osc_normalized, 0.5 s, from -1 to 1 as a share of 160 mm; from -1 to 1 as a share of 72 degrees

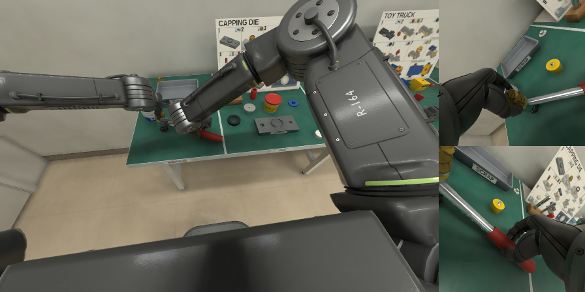R 496 18 36, 0 0 -100, 92 -39 0, 19, tips 13 22 104, 20 53 105, 5 54 104, -9 36 47, -18 35 43. L 547 155 97, 8 13 -99, -100 -1 -8, 18, tips 13 -18 105, 13 -59 105, 5 -38 53, -9 -36 47, -18 -35 43. Base. Camera 123 -8 490, 54 -7 -84, -13 -99 0

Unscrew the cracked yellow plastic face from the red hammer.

[0.000, 0.000, 0.000, 0.000, 0.000, 0.000, 0.89, 0.000, 0.000, 0.000, 0.000, 0.000, 0.000, 0.000, 0.000, 0.000, 0.000, 0.000, 0.000, 0.000, 0.000, 0.000, 0.000, 0.000, 0.000, 0.000, 0.000, 0.000, 0.42, -0.005, 0.098, 0.014, -0.011, -0.109, 0.022, 0.000, 0.000, 0.000, 0.000, 0.000, 0.000, 0.000, 0.000, 0.000, 0.000, 0.000, 0.000]
